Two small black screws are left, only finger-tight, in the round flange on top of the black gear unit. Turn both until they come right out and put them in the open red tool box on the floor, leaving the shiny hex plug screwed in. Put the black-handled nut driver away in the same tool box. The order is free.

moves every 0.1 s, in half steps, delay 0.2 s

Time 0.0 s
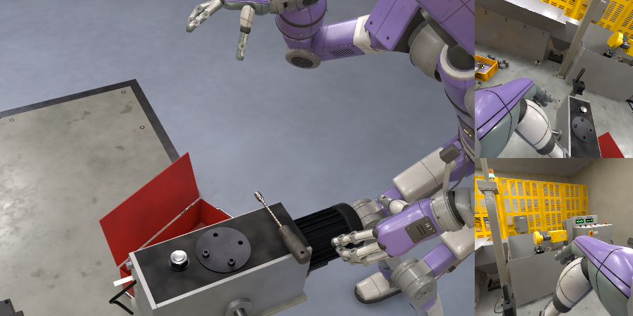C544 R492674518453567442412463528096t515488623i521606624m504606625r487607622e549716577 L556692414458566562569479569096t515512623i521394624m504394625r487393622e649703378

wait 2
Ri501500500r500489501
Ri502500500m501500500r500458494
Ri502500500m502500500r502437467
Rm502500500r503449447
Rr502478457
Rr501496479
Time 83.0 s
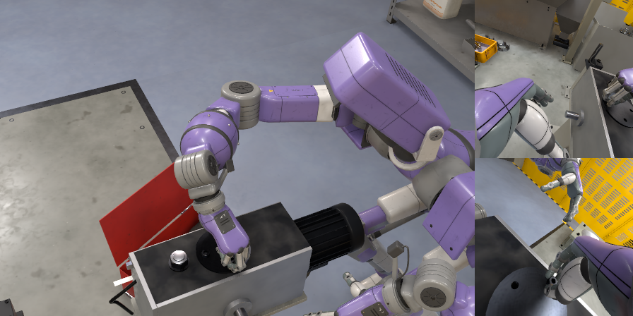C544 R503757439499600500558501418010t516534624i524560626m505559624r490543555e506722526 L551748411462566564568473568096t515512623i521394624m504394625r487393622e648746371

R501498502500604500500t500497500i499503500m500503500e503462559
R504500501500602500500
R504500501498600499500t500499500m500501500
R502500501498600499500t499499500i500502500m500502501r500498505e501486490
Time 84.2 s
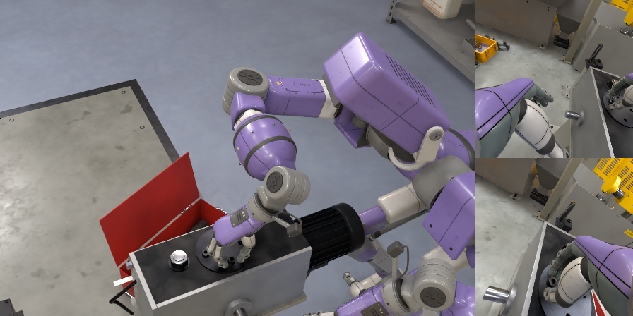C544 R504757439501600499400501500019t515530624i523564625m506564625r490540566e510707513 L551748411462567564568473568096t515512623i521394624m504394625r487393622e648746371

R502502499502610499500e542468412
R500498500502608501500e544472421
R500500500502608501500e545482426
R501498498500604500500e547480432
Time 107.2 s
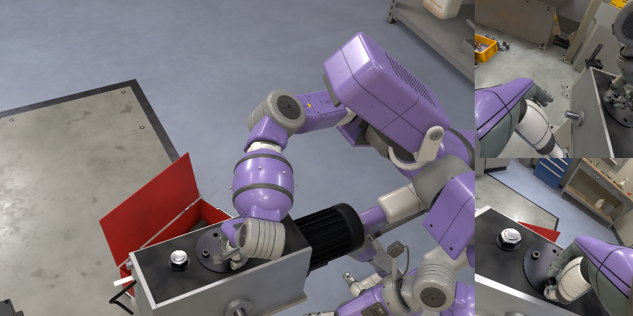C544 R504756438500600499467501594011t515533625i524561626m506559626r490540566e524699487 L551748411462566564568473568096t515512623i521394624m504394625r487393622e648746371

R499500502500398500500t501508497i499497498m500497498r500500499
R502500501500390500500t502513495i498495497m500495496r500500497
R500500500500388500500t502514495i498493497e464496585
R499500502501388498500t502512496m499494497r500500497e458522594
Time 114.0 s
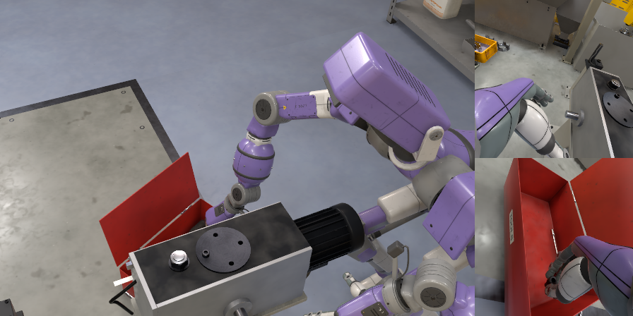C544 R499889559516596524403520487007t515536624i524559625m506557625r490543556e533768569 L551748411462566564568473568096t515512623i521394624m504394625r487393622e648746371

R481556513502504499500e524566432
R483546509e529560429
R487532509504502501500
R491516504
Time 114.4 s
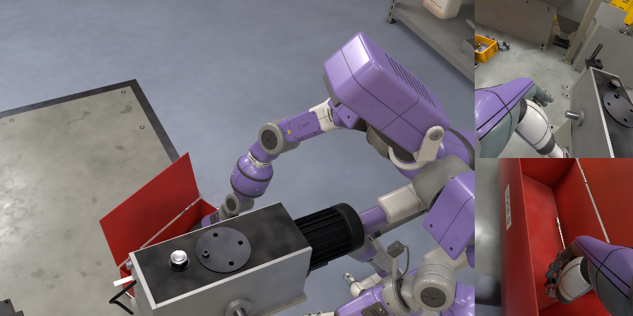C544 R495902562518595524403521490007t515536624i524559625m506557625r490543556e538782555 L551748411462566564568473568096t515512623i521394624m504394625r487393622e648746371

hold
hold
hold
Rt500506498i499496498m500498499
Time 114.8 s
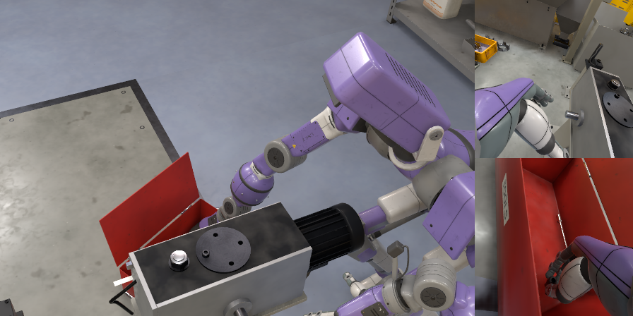C544 R494904562518595525403521491007t515536624i524559625m506557625r490543556e541786549 L551748411462566564568473568096t515512623i521394624m504394625r487393622e648746371

Rt499500500i500499500m500499500
Rt500499500i500501500m500501500
Rt500499500i500502500m500502500
Rt500498500i500502500m500503500
Rt500497500i500503500m500503500
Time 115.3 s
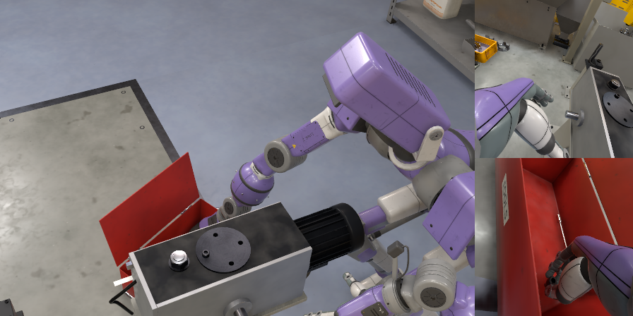C544 R494904562518595525403520491010t514534624i524560626m506558625r490543556e541786549 L551748411462566564568473568096t515512623i521394624m504394625r487393622e648746371

Rt501492500i500507500m500509500r500499504
Rr500499505
Rr500499505
Ri499501500r500499505
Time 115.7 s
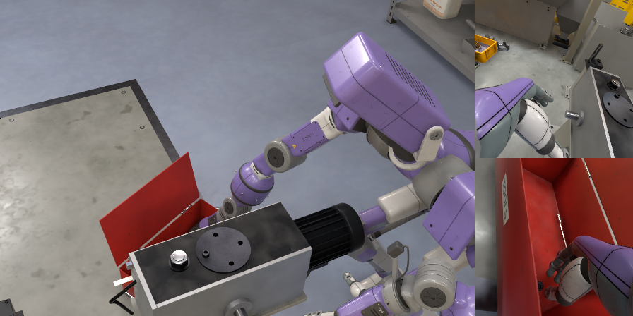C544 R494904562518595525403520491018t514530624i524564625m506562625r490542557e541786549 L551748411462566564568473568096t515512623i521394624m504394625r487393622e648746371

Rr500499505
Rm501500500
hold
hold
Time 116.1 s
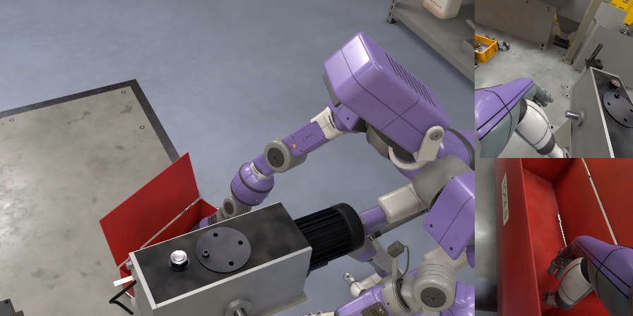C544 R494904562518595525403520491027t515526624i523568625m506568625r490541565e541786549 L551748411462566564568473568096t515512623i521394624m504394625r487393622e648746371

R504484499498502501500
R507464496497504503500
R506448493497504503500
R510436486495506503500
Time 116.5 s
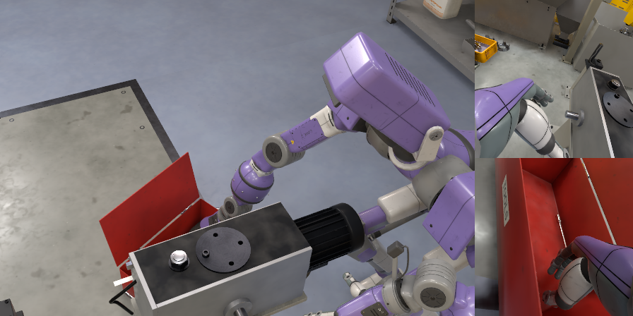C544 R495901562517596524402519492027t515525624i523568625m507568625r490541566e538781557 L551748411462566564568473568096t515512623i521394624m504394625r487393622e648746371

R509416482495508503500
R507398475494508505500e479412573
R503396468494508507500e485418558
R501398463491514508500
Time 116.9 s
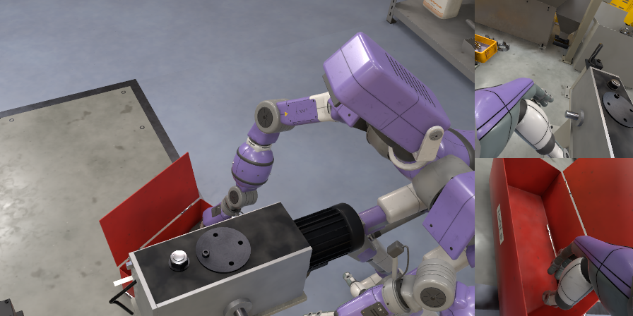C544 R496884558515597520401516496027t515525624i523568625m507568625r490541566e533765572 L551748411462566564568473568096t515512623i521394624m504394625r487393622e648746371

R495400459488522513500
R492400456485524514500
R490402455486522513500
R489398453488520513500
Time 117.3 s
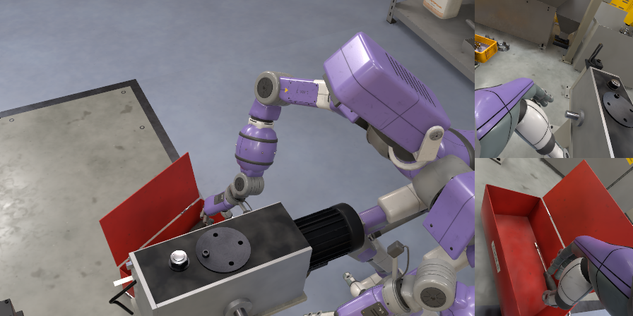C544 R495863549508599511401507508027t515525624i523568625m507568625r490541566e533752582 L551748411462566564568473568096t515512623i521394624m504394625r487393622e648746371

R489398453488518511500e503460520
R489398451488518511500e500462515
R489400451488518511500e500472508
R489396451490520512500e498476506
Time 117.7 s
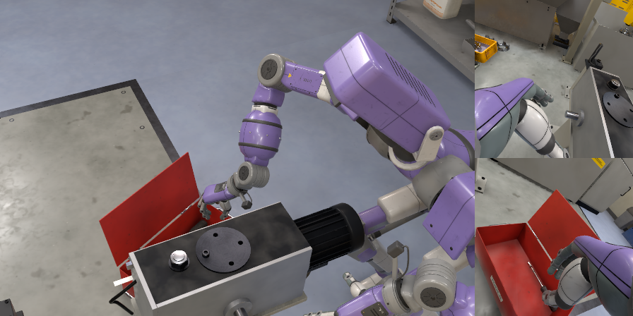C544 R493841539500600502402499521027t515525624i523568625m507568625r490541566e535744587 L551748411462566564568473568096t515512623i521394624m504394625r487393622e648746371

R489398453490518512500e497480503
R489400451488518511500e492484498
R489398451488518513500e488486492
R489400453490518512500e481488486
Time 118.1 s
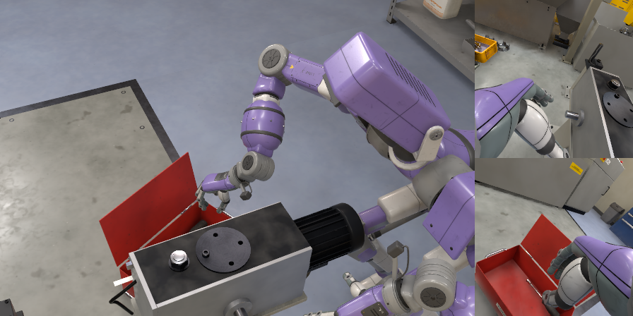C544 R491819528491599495406493535027t515525624i523568625m507568625r490541566e534739588 L551748411462566564568473568096t515512623i521394624m504394625r487393622e648746371

R487398450490518512500
R490398449490520512500
R489400451490520514500
R489402451488518513500
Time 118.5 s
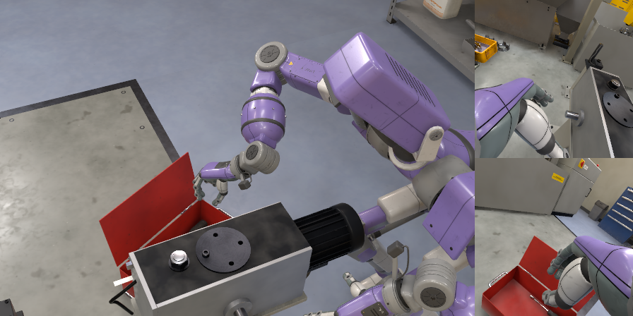C544 R488798518480597489413488548027t515525624i523568625m507568625r490541566e530737584 L551748411462566564568473568096t515512623i521394624m504394625r487393622e648746371

R490398449488518511500e459490455
R489402451490518512500e455482447
R491410454490516512500e458482444
R493418454490516512500e458454444
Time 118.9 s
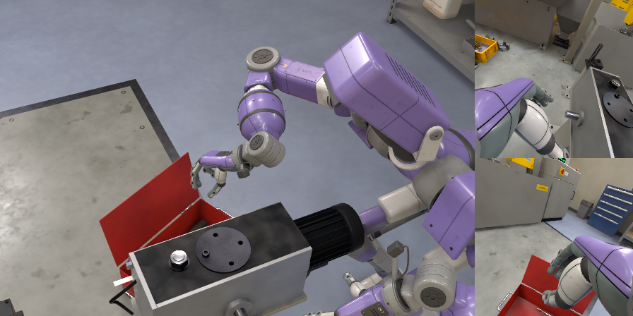C544 R486777508470594485421485560027t515525624i523568625m507568625r490541566e522735575 L551748411462567564568473568096t515512623i521394624m504394625r487393622e648746371

R495424455490518512500e459416440
R494432457490518512500e467396440
R495434453491518510500e478392433 Le500498500
R497430441493520504500e484394414
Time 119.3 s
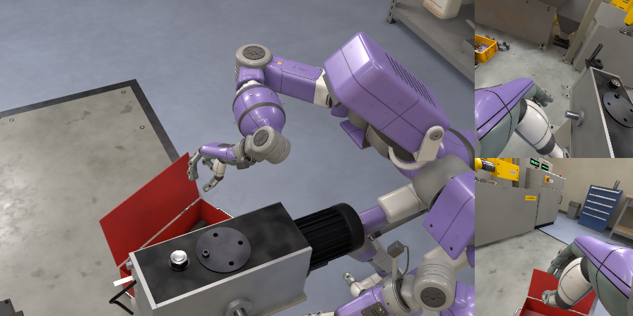C544 R484761498460590482431483570027t515525624i523568625m507568625r490541566e514720563 L551748411462567564568473568096t515512623i521394624m504394625r487393622e648746371

R499428425495524494500e491394397
R504434409500524485500e497408382
R507446398503524476500e504428372
R511462393504524472500e512446366
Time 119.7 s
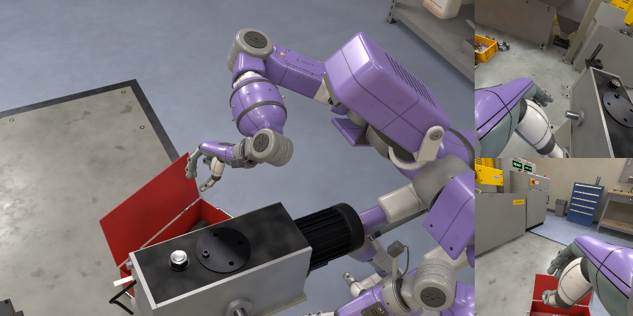C544 R484747483459590486443487581027t515525624i523568625m507568625r490541566e511699542 L551748411462567564568473568096t515512623i521394624m504394625r487393622e648746371

R514476389503524470500e521460364
R515488392503524470500e531474367
R515496400503526470500e539484368
R512502418502526471500e543494383
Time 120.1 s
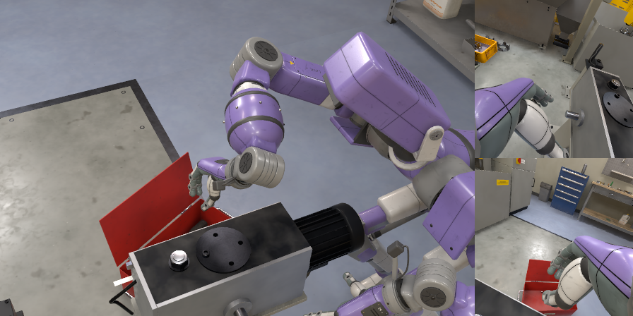C544 R487741461478597495457495590027t515525624i523568625m507568625r490541566e516690514 L551748411462567564568473569096t515512623i521394624m504394625r487393622e648746371

R508512431502522473500e540510399
R506534445501516482500e527530422
R503554461500512487500e512542445
R501560482500508494500e497542474
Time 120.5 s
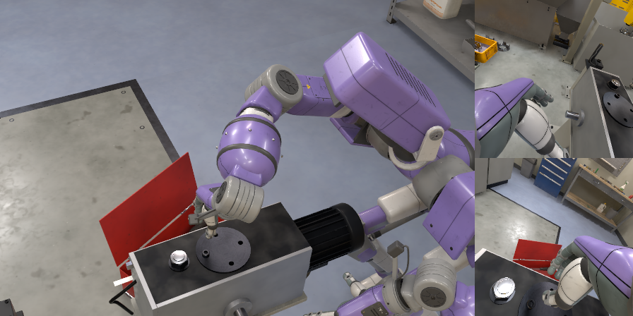C544 R490743447495600499470499596027t515525624i523568625m507568625r490541566e522691496 L551748411462567564568473569096t515512623i521394624m504394625r487393622e648746371

R500556494499504496500e488538490
R498544499e485532500
R498532499e488526505
R499514502
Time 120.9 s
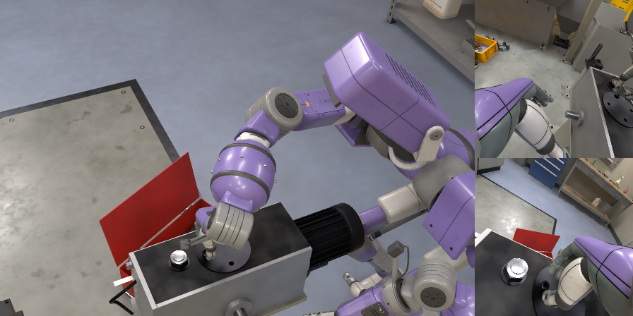C544 R490756444500600499475501597027t515525624i523568625m507568625r490541566e522701488 L551748411462566564568473568096t515512623i521394624m504394625r487393622e648746371

hold
R500502500
Ri501500500
Rt500504500i501496500m500496500
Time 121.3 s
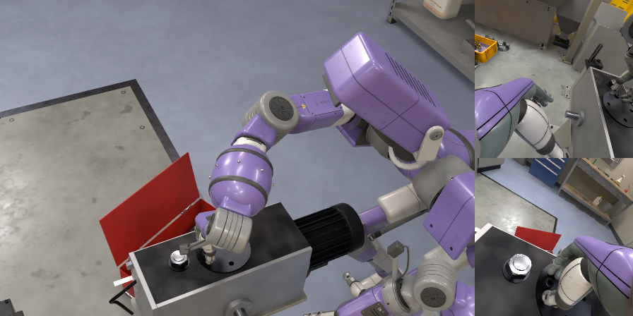C544 R490757444500600499475501597027t515525624i523568625m507568625r490541566e521702489 L551748411462566564568473568096t515512623i521394624m504394625r487393622e648746371

Rt500505500m500495500
R500504500i500495500
Rt500505500i499495500m500495500
Ri499495500m500495500
Rt500505500i500495500m500495500
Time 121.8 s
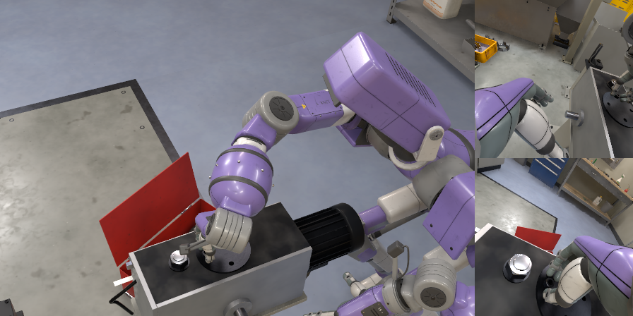C544 R490757444500600499475501597018t515529625i524563625m507562625r490541566e521702489 L551748411462566564568473568096t515512623i521394624m504394625r487393622e648746371

Rt500505500i500495500m500495500
R500504500t500506500m500495500
Rt500501500i500500499m500495500
Ri500500499m500495500
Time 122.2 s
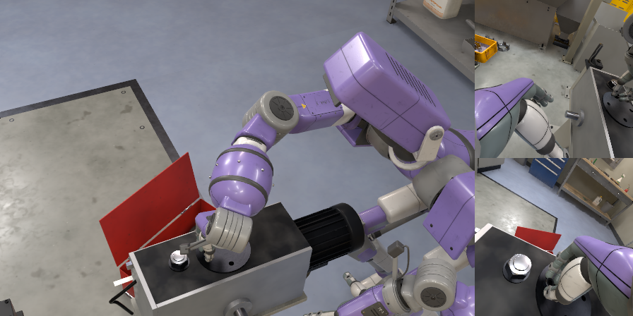C544 R490757444500600499475501597011t515532625i524559626m507557625r490541566e521702489 L551748411462566564568473568096t515512623i521394624m504394625r487393622e648746371

Rt500512496i499493498m499497498
R500504500500498500500t502522492i498487496m499493495r500500497
Rt503532487i497483494m499489493
Rt503530487m499491495r500500497
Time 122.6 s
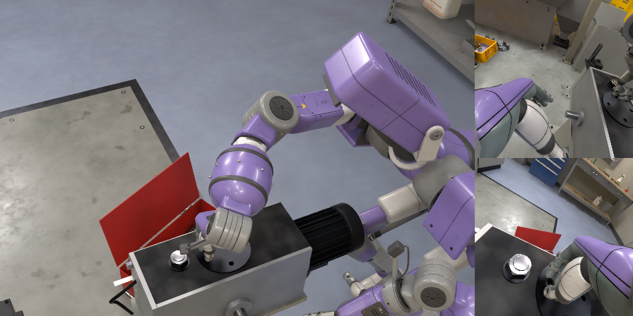C544 R490757444500600499475501597007t515534625i524559626m506553625r490541566e521702489 L551748411462566564568473568096t515512623i521394624m504394625r487393622e648746371

R498504499501498498500r500500497
R498504501501494498500i495483493m499495497
R499504502500492500500i495482492m500503502r500500497
R499504504500490500500
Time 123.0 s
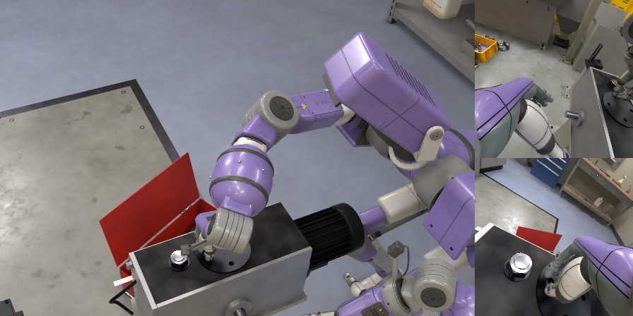C544 R490757443500600499473501596000t515536624i525558626m505545620r490541561e521702489 L551748411462566564568473568096t515512623i521394624m504394625r487393622e648746371

R499504504500490500500i496483493m501504503r500501497
R499504504500488500500i496481492m501505503
R499504504500486500500
R499504504501486498500t503528487i497482493m501506504r500501498
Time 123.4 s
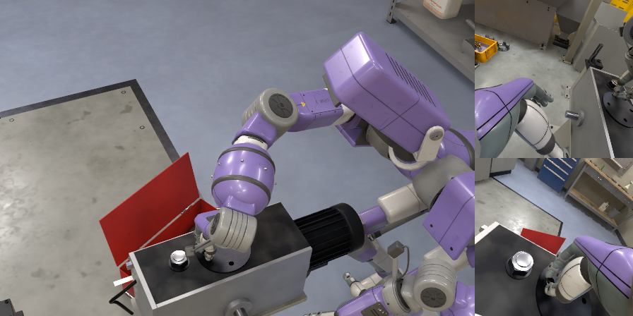C544 R490757443500600499467501594001t515536624i524559626m505545620r490541558e521701490 L551748411462566564568473568096t515512623i521394624m504394625r487393622e648746371

R499504504501486498500i495480491
R497504503500486500500
R496504505500484500500i496482493m500507505r500501499
R498504506500484500500
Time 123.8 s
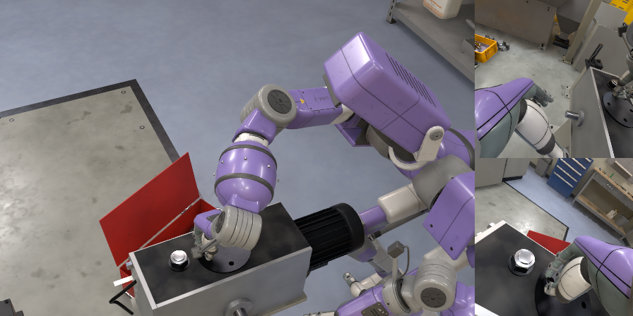C544 R491757443500600499457501590000t516537624i524560626m506544620r490542556e520700492 L551748411462566564568473568096t515512623i521394624m504394625r487393622e648746371

R498504506501486498500t501528487m501509505
R496504505501486498500i495479491m501509505
R496504505500486500500
R496504505500486500500t500528487i496481492m501509505
